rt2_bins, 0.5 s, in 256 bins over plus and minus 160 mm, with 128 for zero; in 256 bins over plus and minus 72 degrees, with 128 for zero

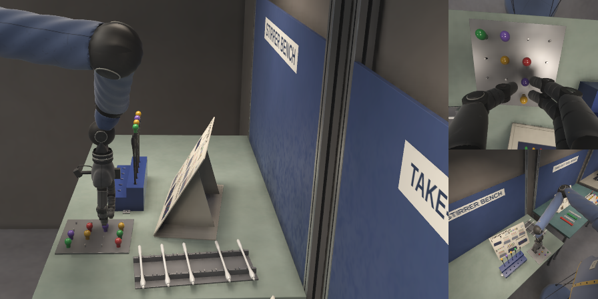R 546 -219 63, 0 0 -100, 29 96 0, 21, tips 0 -22 177, 15 21 178, -15 21 178. Base. Camera 268 -1818 866, 36 87 -34, 93 -37 3

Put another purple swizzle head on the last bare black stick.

0 127 129 108 128 128 128 220 128 128 128 128 128 128 128 128 128 128 128 128
